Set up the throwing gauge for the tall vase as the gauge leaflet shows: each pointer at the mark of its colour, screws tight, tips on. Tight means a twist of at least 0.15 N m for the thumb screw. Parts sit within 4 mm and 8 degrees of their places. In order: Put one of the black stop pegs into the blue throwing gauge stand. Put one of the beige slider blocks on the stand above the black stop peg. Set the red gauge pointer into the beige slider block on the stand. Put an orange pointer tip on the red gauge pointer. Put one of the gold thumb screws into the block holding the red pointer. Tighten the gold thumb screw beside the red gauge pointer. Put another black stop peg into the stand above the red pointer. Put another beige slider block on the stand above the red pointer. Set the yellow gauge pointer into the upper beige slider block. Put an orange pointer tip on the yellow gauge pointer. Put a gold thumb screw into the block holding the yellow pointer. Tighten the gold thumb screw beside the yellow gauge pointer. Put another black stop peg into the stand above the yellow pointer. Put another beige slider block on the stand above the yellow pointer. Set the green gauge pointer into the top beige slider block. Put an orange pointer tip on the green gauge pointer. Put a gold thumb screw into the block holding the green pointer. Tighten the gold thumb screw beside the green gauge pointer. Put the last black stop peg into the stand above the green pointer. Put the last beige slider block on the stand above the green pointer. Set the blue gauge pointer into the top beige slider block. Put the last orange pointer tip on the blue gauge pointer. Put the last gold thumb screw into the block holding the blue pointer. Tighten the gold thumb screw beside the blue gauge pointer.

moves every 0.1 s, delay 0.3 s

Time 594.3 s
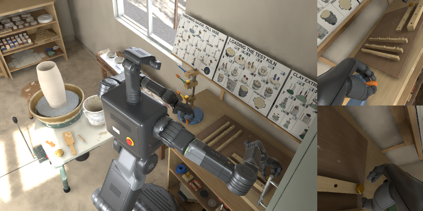C543 R646810457510593466596500527043t515519624i523576625m506578625r490540566l479539560e581735403 L543798547506600493401505486009t515466625i524443626m506441625r490458557l478459552e461753602

Rt500501500m500498500r500499500l500501500 L477488523482494494500
Rt500503500 L479489524482494493500
Rt501507499i500496499m500496499r500500498l500500498 L480489526483495493500
Rt500501500i500501500m501500500r500501500l500499500 L482489527483495493500
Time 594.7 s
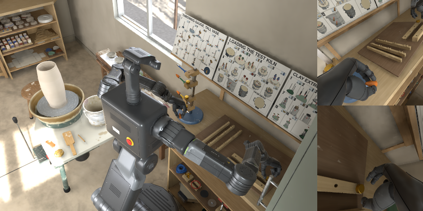C543 R646810457510593466596500527039t515520624i524573625m506574625r490540566l479539559e581735403 L533793554515594470403507475009t514466625i524443626m506441624r490458557l478459552e439751607

Ri500501500m500501500 L484489529483494492500
Rr500500501l500500501 L486489530483494491500
L488489530484495491500
L490489530484495492500t502491497i499506498m501502499e477493493
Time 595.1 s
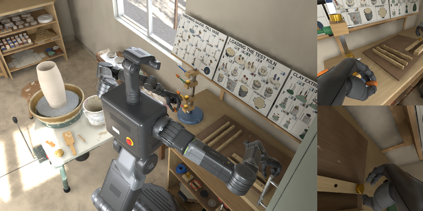C543 R646809457510593466596500527031t515524624i524570625m506571625r490540565l479539559e581735403 L527789563525584452406509467009t514466625i524443626m506441624r490458557l478459552e418747606

L492489530485495491500e480508489
L492489530485495491500e481519486
L493489530485495490500
L494488531484495489500
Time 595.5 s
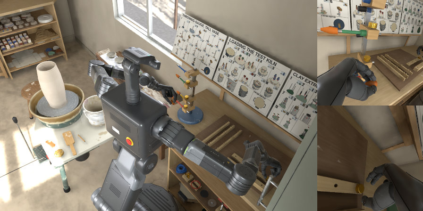C543 R646809457510593466596500527036t515522624i524572625m506573625r490540566l478539559e581735403 L523783576540565435411511456009t515465625i524443626m506440625r490458557l478459552e406742604

L496488530485495489500
L497489528487496489500
L498493519491497492500
L499497508
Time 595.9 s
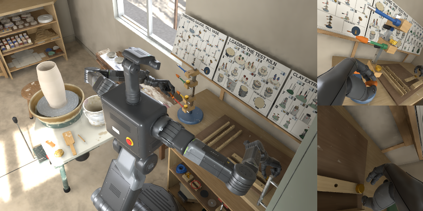C543 R646810457510593466596500527036t515522624i524572625m506573625r490540566l478539559e581735403 L521778588552544427416513447009t515465624i524443626m507440625r490458557l478459552e400750598

hold
L500499500
hold
hold
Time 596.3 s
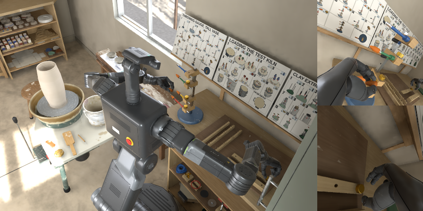C543 R646809457510593466596500527036t515522624i524572625m506573625r490540566l478539559e581735403 L520775595558531425419514443009t515465624i524443626m507440625r490458557l478459552e399756595

hold
R501499501
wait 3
R500507499
R500515499501500500500
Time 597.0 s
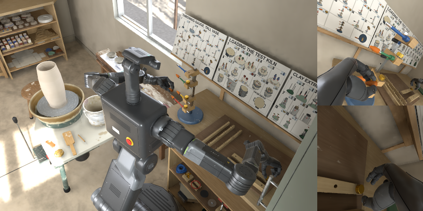C543 R647810457510593466596500527036t515522624i524572625m506573625r490540566l478539559e581735403 L520775595558531425419514443009t515465624i524443626m507440625r490458557l478459552e399756595

R500519499
R500517499502500500500t500503500i500498500m500498500
R499510500501500500500t500506500i500496500m500495500
Ri500496500
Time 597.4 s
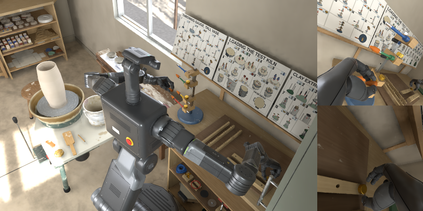C543 R647812457510594466596500527036t515522624i524572625m506573625r490540566l478539559e581737403 L520775595558531425419514443009t515465624i524443626m507440625r490458557l478459552e399756595

R499499501499500500500t500505500i500496500m500495500
Rt500504500i500496500m500495500
Rt500504500i500496500m500495500
Rt500502500i500496500m500495500
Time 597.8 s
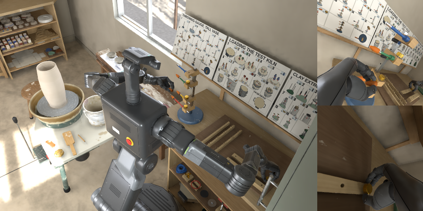C543 R647817456509594467596500527026t515527624i524568625m506568625r490540566l478539559e581739404 L521775595558531425419514443009t515465624i524443626m507440625r490458557l478459552e399756595

R500499500499500500500t500499500i500501500m500495500
Rt500504499i500499500m500499500
R499496500t501512497i499496499m500498498r500500498l500500499 Lt503491498
R499492500t501515496i499493499m500496498r500500497l501500497
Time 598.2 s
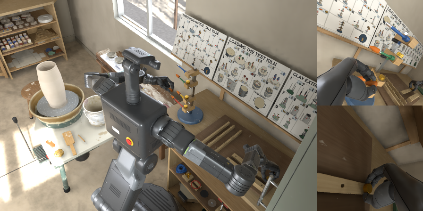C543 R647817457509594466596500527020t515529625i524565626m506562626r490540566l478539559e581739404 L520775595558531425419514443009t515465624i524443626m507440625r490458557l478459552e399756595

R500487500i499493498r500500497
R500483500m500494498r500500497l501501497
R499479501r500500497
R499478501r500500497l500500498
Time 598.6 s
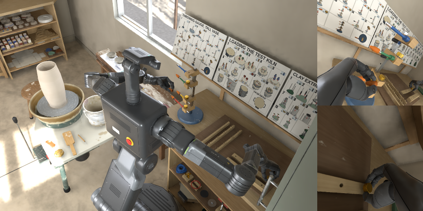C543 R647816456509594466596500527018t515531624i524565626m506563625r490540564l479539557e581739404 L521775595558531425419514443009t515465625i524443626m507440625r490458557l478459552e399756595

R500485500r500500497l500500498
R500493500
Rr500501497l500501498
hold
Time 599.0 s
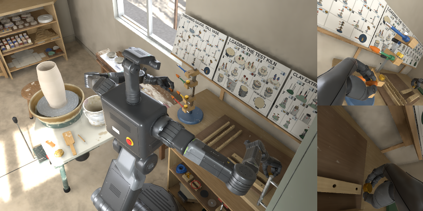C543 R647808456510593466596500527018t515531624i524565625m506562625r490540560l479540555e581735403 L520775595558531425419514443009t516465625i524443626m507440625r490458557l478459552e399756595

hold
R492493511500495500500r499501499l500501499
R485486523499490500500
R478479533499486499500
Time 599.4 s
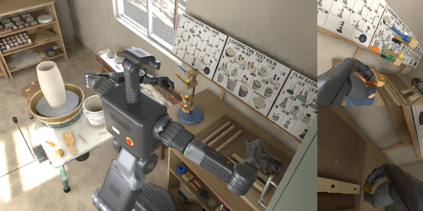C543 R647807456509593466596500527018t515531624i524565625m506562625r490541557l479541552e580734402 L521775595558531425419514443009t516465625i524443626m507440625r490458557l478459552e399756595

R475476538499483500500r500501499
R472474540500481500500
R472473540500481500500r500501499l500500499e503499504
R471473538500480501500e504498506
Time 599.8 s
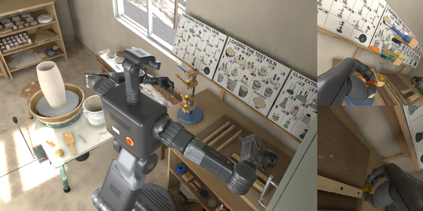C543 R641802466515593467591500541018t515531624i524565625m506562625r490542557l478542552e581734403 L521775595558531425419514443009t516465625i524443626m507440625r490458557l478459552e399756595

R472473537500480501500
R472473535500481500500i499493498
R472473534500481500500
R472472534500480500500
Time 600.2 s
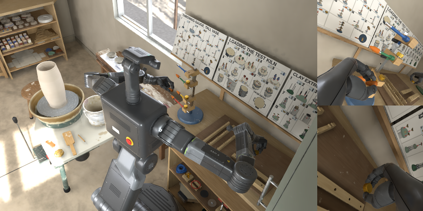C543 R630791483523593472576501565018t515531624i524565625m506562625r490543556l478542551e582733404 L520775595558531425419514443009t516465625i524443626m507440625r490458557l478459552e399756595

R472472533500480501500
R472472532500480501500
R472472531500481500500
R471472531500480500500
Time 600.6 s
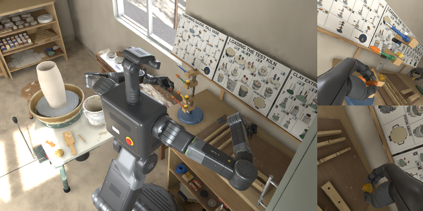C543 R619780497530593479555501583018t515531624i524565625m506562625r490543556l478542551e584736408 L520775595558531425419514443009t516465625i524443626m507440625r490458557l478459552e399756595

R472471531500481501500
R472471531501481501500t500511497
R471471530501481501500
R470471530500480501500
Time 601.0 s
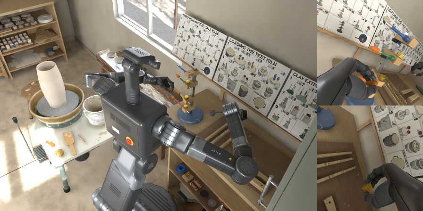C543 R608769511535593488530501595018t515531624i524565625m506562625r490543556l478542551e588739416 L520775595558531425419514443009t516465625i524443626m507440625r490458557l478459552e399756595

R471471530500480501500
R470471531501480501500
R470471531501481501500
R470471531500481500500
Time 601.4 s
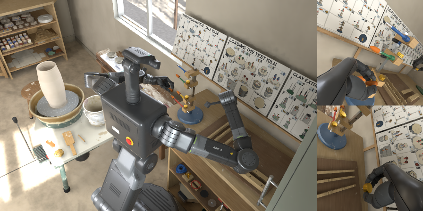C543 R596757524536593498502501600018t515531624i524565625m506562625r490543556l478542551e593742429 L520775595558531425419514443009t516465625i524443626m507440625r490458557l478459552e399756595

R469471532500481500500e505488545
R468471532501480501500
R468470532501480501500t501512496
R468471532500481501500t502514496i499492498m500493497
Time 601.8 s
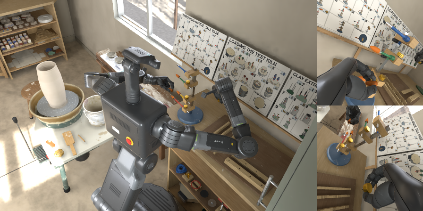C543 R584745538534594508475501597018t515531624i524565625m506562625r490543556l478542551e596741447 L520775595558531425419514443009t516465625i524443626m507440625r490458557l478459552e399756595

R468472533500481501500t502516495i499491497
R468472534500480501500m500492496
R468474533501480501500
R468475533501481501500t502517495m499493497
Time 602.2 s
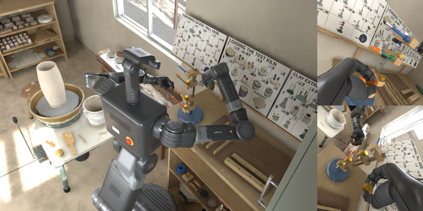C543 R571734552530594517449500586017t515531624i524565625m506562625r490543556l478542551e596735466 L520775595558531425419514443009t516465625i524443626m507440625r490458557l478459552e399756595

R469477533500481501500
R470481532500481501500
R472486531501481501500
R478496524501482500500
